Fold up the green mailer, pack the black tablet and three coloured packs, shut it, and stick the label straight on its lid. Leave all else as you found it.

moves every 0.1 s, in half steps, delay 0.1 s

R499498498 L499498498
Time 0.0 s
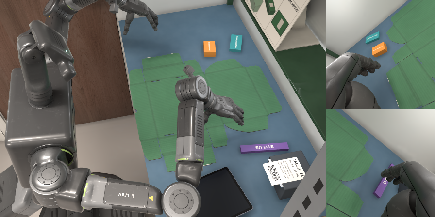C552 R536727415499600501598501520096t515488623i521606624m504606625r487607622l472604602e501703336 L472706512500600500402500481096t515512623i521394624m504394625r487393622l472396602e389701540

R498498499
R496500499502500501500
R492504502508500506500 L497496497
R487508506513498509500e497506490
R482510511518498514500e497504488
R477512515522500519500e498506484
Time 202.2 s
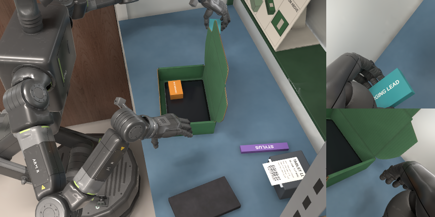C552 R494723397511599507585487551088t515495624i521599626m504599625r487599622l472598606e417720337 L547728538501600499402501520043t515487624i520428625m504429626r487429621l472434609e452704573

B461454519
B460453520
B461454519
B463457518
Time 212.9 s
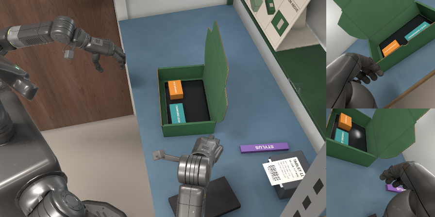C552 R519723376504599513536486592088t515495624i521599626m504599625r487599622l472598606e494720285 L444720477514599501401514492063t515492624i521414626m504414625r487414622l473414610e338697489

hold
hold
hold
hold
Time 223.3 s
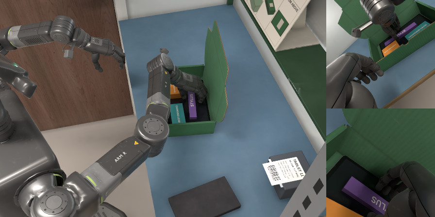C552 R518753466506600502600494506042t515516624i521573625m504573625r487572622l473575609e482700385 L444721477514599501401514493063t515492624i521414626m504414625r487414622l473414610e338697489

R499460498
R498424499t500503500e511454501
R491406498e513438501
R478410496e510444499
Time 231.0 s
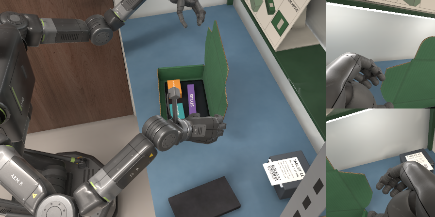C552 R526705404515562577598501479040t515519624i521574626m504574625r487575622l473576609e431694328 L524703516516561422401506485039t515480624i521425625m504426625r487425622l472423609e428716527

R555496504519496495500 L548498495481486505500
R519498503508500498500 L517498495
L499496498499498498500
hold
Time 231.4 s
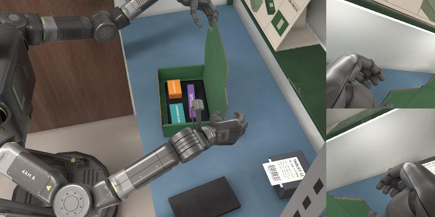C552 R538704404514549586599500484040t515519624i521574626m504574625r487575622l473576609e437698336 L535703515520550416403499476040t515480624i521425625m504426625r487425622l472423609e433709524

L498498499
hold
R499498502
hold
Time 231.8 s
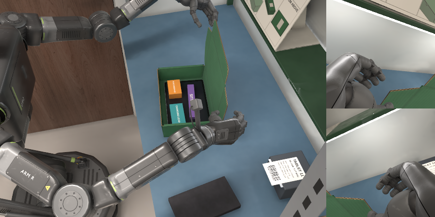C552 R538704405515549586599500483040t515519624i521574626m504574625r487575622l473576609e437698336 L535703515521550416403500476040t515480624i521425625m504426625r487425622l472423609e433709523

R497496503
hold
hold
hold
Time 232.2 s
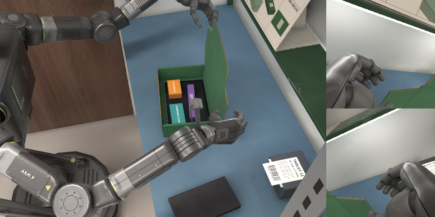C552 R538704405515550586599500483040t515519624i521574626m504574625r487575622l473576609e437698337 L535703515521550416403500476040t515480624i521425625m504426625r487425622l472423609e433710523

R498504515500498500500 L498506486
R498512530 L500514471
R499518540e509504518 L500522463
R499516535e509502516 L499522465t500498500i500503500m500503500r500503500l500503500
R497514536501500498500e509504518 L498512478t500495500i500505500m500505500r500506500l500506500
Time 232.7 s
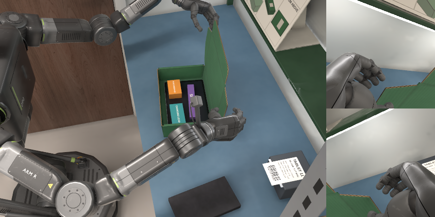C552 R538706410514550586599500484040t515519624i521574626m504574625r487575622l473576609e438699339 L535706511521550416403500476040t515480624i521425625m504426625r487425622l472423609e432713521

R497514534 L497502490m500505500l500506500
R498508521 Lt500496500i500505500m500505500r500506500l500505500
Lt500497500i500505500m500505500r500506500l500505500
Lt500497500i500505500m500505500r500506500l500505500
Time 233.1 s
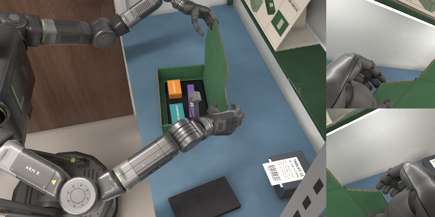C552 R538709416514549586599499484040t515519624i521574626m504574625r487575622l473576609e439700341 L535707508521550416403500476029t515476624i521431625m504431625r487431622l472430609e432715520

R498498499t500502500i500497500m500498500r500497500l499498500 Lt500497500i500505500m500505500r500506500l500505500
Rt500505500i500495500m500496500r500495500l499496500 Lt500496500i500505500m500505500r500506500l500505500
Ri500495500m500496500r500495500l500496500 Lt500496500i500505500m500505500r500506500l500505500
Rt500504500i500494500m500496500r500495500l500495500 Lt500496500i500505500m500505500r500506500l500505500
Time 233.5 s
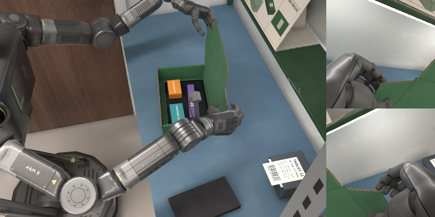C552 R538709416514549586599499484035t515521624i521572626m504572625r487572622l472574609e439700341 L535708508521550416403500476019t515472624i521437625m504438625r487439622l472436609e432715520

Rt500503500i500494500m500496500r500495500l500495500 Lt500496500i500505500m500505500r500506500l500505500
Rt500503500i500494500m500496500r500495500l500495500 Lt500496500i500505500m500505500r500506499l500505500
Rt499503500i500494500m500496500r500495500l500495500 Lt499496500i500505500m500505500r500500499l500505500
Rt499504500i500494500m500496500r500495500l500494500 Lt499496500i500506500m500505500l500505500
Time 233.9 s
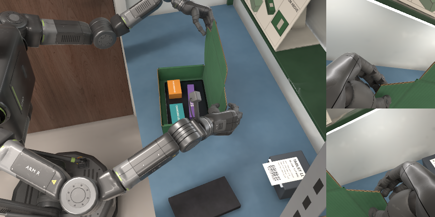C552 R538709416514549586599499484025t516526624i521564626m504567625r487566622l472568609e439700341 L535707508521550416403500476008t516467624i521444626m504444626r487446622l472443609e432715520

Rt500504500i500494500m500496500r500495500l500494500 Lt500496500
Rt500504500i500494499m500496500r500495500l500494500 Lt500495500m500501499
Rt500504500i500494499m500496500r500495500l500494500 Lt500498499i500503499m500502499l500503500
Rt500504500i500495500m500496500r500495500l500494500 Lt501493497i499505498m500503498l500504500
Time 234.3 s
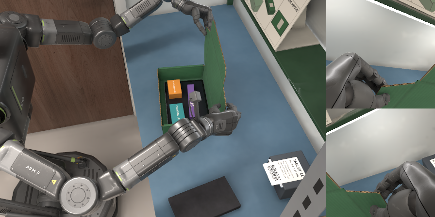C552 R538709416514549586599499484014t515530624i521557625m504562625r487560622l472561609e439700341 L535707508521550416403500476001t515464625i521448626m504448626r487445621l472447609e432715520

Rt500504500i500496500m500496500r500495500l500494500 Lt501489496i499507497m500505498r500501500
Rt500504500i500496500m500496500r500495500 Lt501487496i499507497
Rt500505500i500499500m500495500r500496500
Rt500505500m500495500 Lr500501500
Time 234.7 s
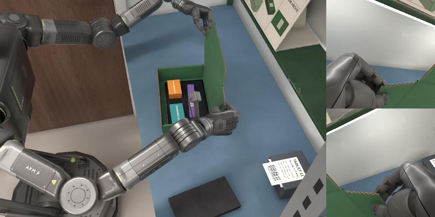C552 R538709416514549586599499484004t515535624i521552626m504557625r487553622l472554610e439700341 L535708508521550416403500476000t515463624i521449625m504448625r487445621l472451609e432715520

Rt499500500m500495500
Rt500504499i500495499m500500499r501498499l500496500
Rt501509497i499493498m500500499
Rt502514495i499492497m500499498
